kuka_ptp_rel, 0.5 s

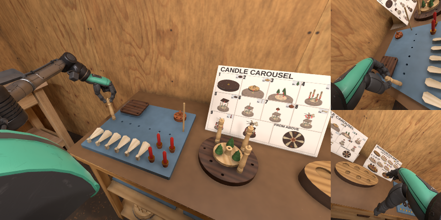R joints 110 113 -75 130 -92 67 -161, 382 -415 332, 25 0 -97, 97 0 25, 96, tips 15 -12 123, 21 106 124, 4 106 125, -13 107 122, -28 104 102. L joints 56 83 -47 50 118 -73 -67, 432 655 141, 0 0 -100, -89 46 0, 11, tips 15 -33 124, 23 -59 125, 7 -59 125, -10 -40 63, -21 -39 57. Torso joints 288. Base. Head 36 32. Camera 108 53 510, 64 50 -58, 59 -80 -5

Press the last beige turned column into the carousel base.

L: PTP_REL {A1 0.66, A2 0.52, A3 0.44, A4 0.73, A5 -0.63, A6 -0.79, A7 0.90}
L: GRIP(0.0)
L: SET_thumb({thumb_x -0.9, thumb_y -2.8, thumb_z -0.3})
L: SET_index({index_x 0.5, index_y 1.4, index_z -0.2})
L: SET_middle({middle_x -0.1, middle_y 1.6, middle_z -0.4})
L: SET_ring({ring_x 0.1, ring_y 0.1, ring_z -4.0})
L: SET_little({little_x 0.0, little_y -1.8, little_z -3.1})
